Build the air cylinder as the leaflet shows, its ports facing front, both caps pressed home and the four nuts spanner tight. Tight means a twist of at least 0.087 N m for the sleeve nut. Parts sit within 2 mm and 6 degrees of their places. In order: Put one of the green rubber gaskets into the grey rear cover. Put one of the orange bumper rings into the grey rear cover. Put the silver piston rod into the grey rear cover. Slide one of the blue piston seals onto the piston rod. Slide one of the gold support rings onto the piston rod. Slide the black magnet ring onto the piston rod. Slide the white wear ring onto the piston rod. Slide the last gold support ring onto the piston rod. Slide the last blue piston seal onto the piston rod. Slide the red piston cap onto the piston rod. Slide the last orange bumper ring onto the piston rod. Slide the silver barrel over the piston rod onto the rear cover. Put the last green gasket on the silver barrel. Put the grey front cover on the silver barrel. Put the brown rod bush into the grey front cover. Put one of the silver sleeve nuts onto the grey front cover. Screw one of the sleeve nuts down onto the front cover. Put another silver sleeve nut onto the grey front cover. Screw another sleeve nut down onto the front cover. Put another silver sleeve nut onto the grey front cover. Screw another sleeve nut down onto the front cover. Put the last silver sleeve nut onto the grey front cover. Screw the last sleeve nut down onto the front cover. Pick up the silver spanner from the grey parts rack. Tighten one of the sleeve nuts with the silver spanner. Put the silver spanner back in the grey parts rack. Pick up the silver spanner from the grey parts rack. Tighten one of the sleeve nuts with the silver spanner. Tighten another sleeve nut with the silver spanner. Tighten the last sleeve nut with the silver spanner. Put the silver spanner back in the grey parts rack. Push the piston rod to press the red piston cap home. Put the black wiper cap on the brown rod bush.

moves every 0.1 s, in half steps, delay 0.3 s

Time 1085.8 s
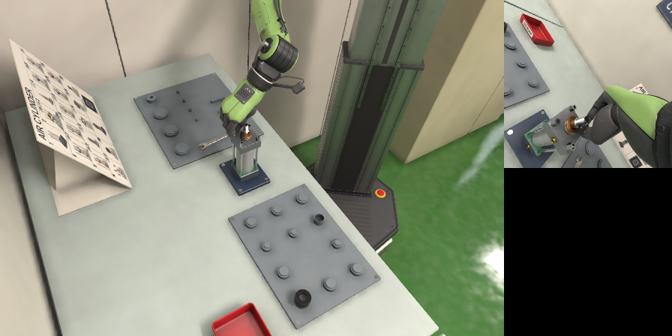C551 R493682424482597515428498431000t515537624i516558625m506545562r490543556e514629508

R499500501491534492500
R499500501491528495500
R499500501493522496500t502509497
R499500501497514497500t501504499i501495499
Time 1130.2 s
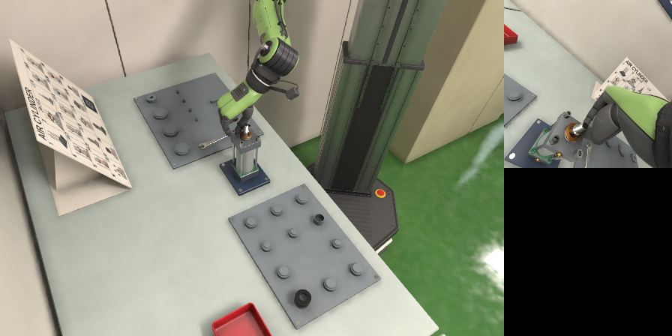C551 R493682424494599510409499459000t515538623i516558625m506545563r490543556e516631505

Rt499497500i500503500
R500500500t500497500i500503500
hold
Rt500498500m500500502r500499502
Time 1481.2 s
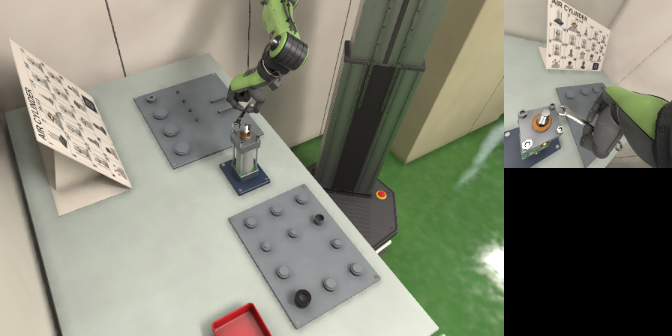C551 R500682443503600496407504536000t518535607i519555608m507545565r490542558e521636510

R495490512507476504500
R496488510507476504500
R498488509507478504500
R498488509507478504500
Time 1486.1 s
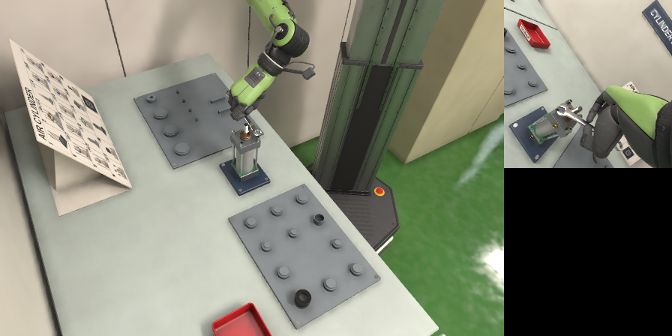C551 R498676431478597513430494429000t518535607i519555608m507545565r490542558e504617512

R500506500
hold
R500502497500500500500
R500500497501500501500
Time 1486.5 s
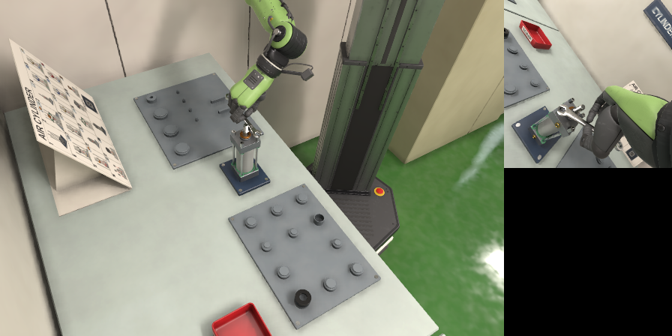C551 R498678431480597512430494428000t518535607i519555608m507545565r490542558e504617513

hold
R500498497504500501500
R500498497506500503500
R500498497507500504500
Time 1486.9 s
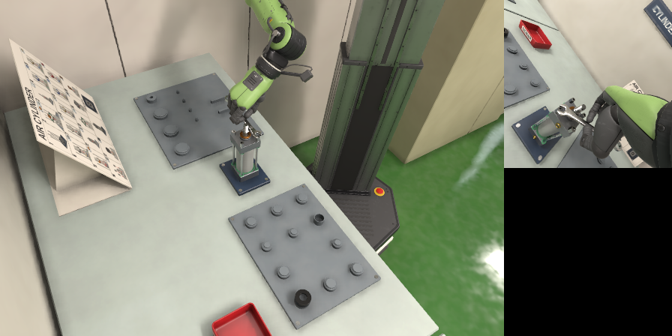C551 R498679430479597512430494429000t518535607i519555608m507545565r490542558e505618513

R501498499507500504500
R501498499509500502500
R503496497509500502500
R503498500507500501500
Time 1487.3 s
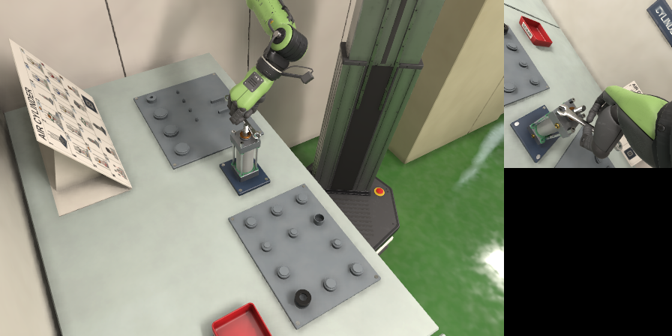C551 R497678430478596516430496428000t518535607i519555608m507545565r490542558e507621511

R503500500504500501500
R500500500503500500500
R500502500
hold
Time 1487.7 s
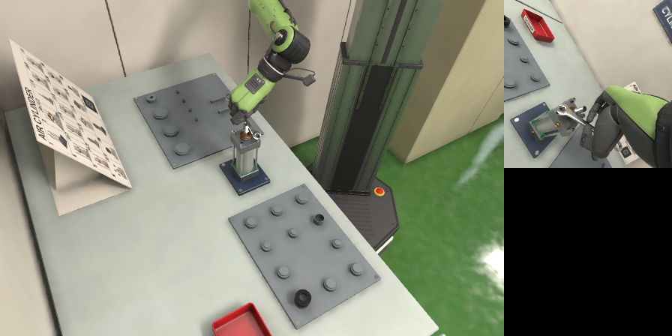C551 R498678430477595522430499428000t518535607i519555608m507545565r490542558e508623509

R501502501499500499500
hold
hold
R501500499
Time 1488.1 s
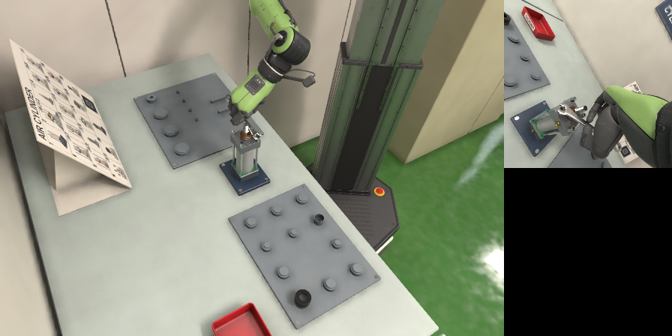C551 R498678430477595522430500428000t518535607i519555608m507545565r490542558e509624509

hold
hold
hold
R500500500501498501500
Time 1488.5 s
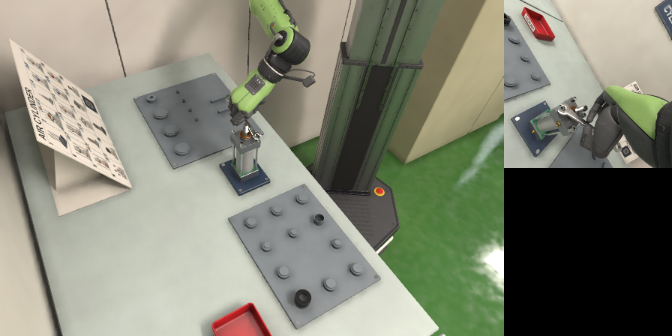C551 R498679430477595522430500428000t518535607i519555608m507545565r490542558e509624509

R499502499497498500500
R497504500493498499500
R497504503491500498500t501505497
R500504503493502496500
R503502503499504499500
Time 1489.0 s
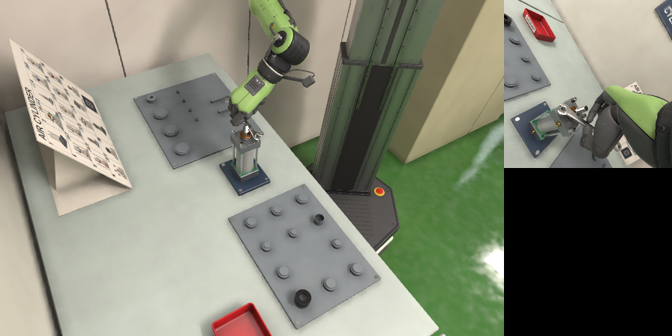C551 R497679430477595520431498427000t518535607i519555608m507545565r490542558e508623510

R501500501503504500500
R501498499507502501500
R501496499509500502500
R501496499507500501500
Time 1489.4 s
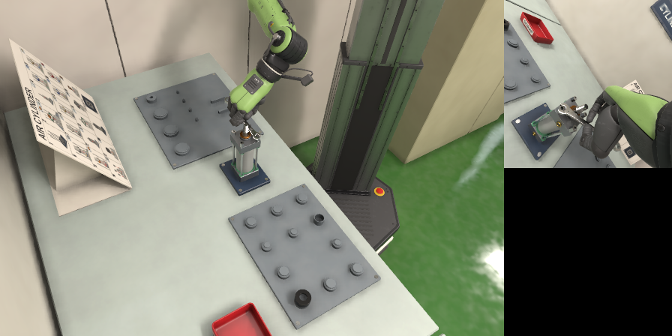C551 R498680430478596518430498429000t518535607i519555608m507545565r490542558e508622511

hold
hold
R501500501499498499500
R500502500497498500500
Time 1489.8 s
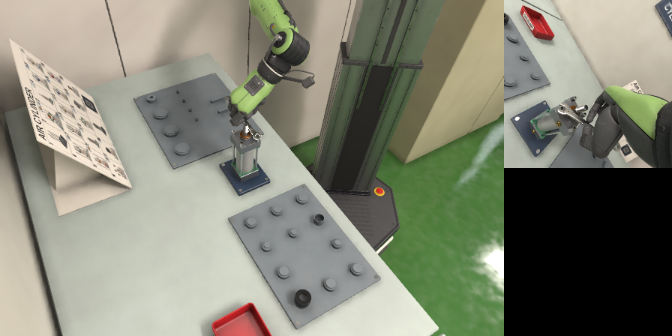C551 R498679430477595522429500429000t518535607i519555608m507545565r490542558e509624509

R499504501496498499500
R500504503496498499500
R500504503494500497500
R500504503494502497500
